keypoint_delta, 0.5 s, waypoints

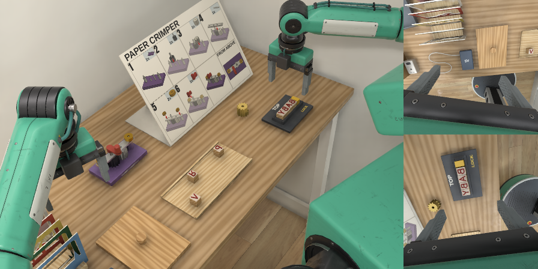R 188 858 1073, 0 100 0, 78 0 -62, 96. L -288 717 603, 0 100 0, 82 0 57, 110. Camera 1013, -4 70 72, 100 6 0

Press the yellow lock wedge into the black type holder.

R469480420495501505509499495 L500501500
